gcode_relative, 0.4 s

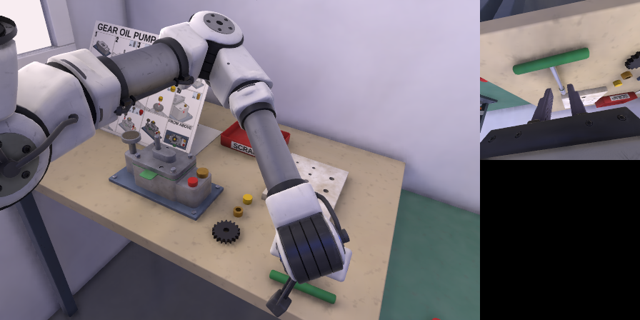R 533 -302 49, 64 4 -77, -7 100 0, 29. Base. Camera 124 -336 517, 74 34 -58, 46 -88 7

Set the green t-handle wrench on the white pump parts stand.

G91 G1 X-0.9 Y-1.5 Z-1.9 A0.1 B-0.3 C0.1 S31.7
